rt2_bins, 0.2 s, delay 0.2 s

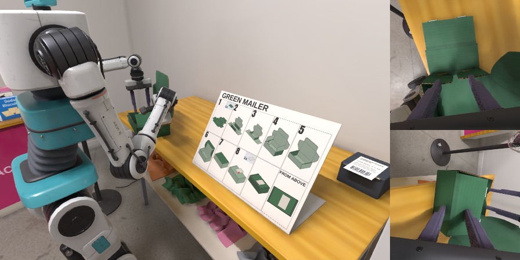R 421 69 864, 21 72 -66, 19 64 75, 46. L 472 292 862, 1 0 -100, 96 -27 1, 64. Base. Camera -77 -778 1264, 60 68 -42, 74 -67 -3

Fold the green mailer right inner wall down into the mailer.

0 128 128 127 125 129 128 163 128 128 128 128 128 128 125 128 128 128
